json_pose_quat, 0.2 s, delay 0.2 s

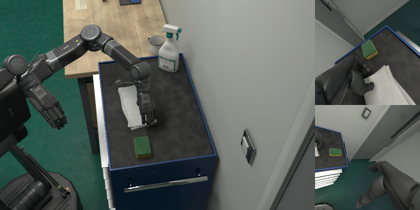R 365 58 316, 0 0 -100, 100 0 0, 96, tips 15 -12 123, 21 106 124, 4 106 125, -13 107 122, -28 104 102. L 504 416 51, -8 6 -99, -78 61 10, 34, tips 15 -22 124, 21 -71 125, 4 -72 125, -12 -72 122, -27 -73 109. Camera 1183 -471 1377, -38 55 -74, 82 57 1
{"right": {"position": [0.365, 0.058, 0.316], "rotation": [0.001, 0.707, 0.707, -0.001], "gripper": 0.096, "thumb": [0.015, -0.012, 0.123], "index": [0.021, 0.106, 0.124], "middle": [0.004, 0.106, 0.125], "ring": [-0.013, 0.107, 0.122], "little": [-0.028, 0.104, 0.102]}, "left": {"position": [0.504, 0.416, 0.051], "rotation": [0.022, 0.438, -0.898, -0.045], "gripper": 0.034, "thumb": [0.015, -0.022, 0.124], "index": [0.021, -0.071, 0.125], "middle": [0.004, -0.072, 0.125], "ring": [-0.012, -0.072, 0.122], "little": [-0.027, -0.073, 0.109]}}

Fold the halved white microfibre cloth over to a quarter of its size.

{"right": {"rotation": [0.000, 0.707, 0.707, -0.001]}, "left": {"position": [0.503, 0.417, 0.051], "rotation": [0.025, 0.438, -0.897, -0.049], "middle": [0.004, -0.071, 0.125], "little": [-0.027, -0.074, 0.109]}}
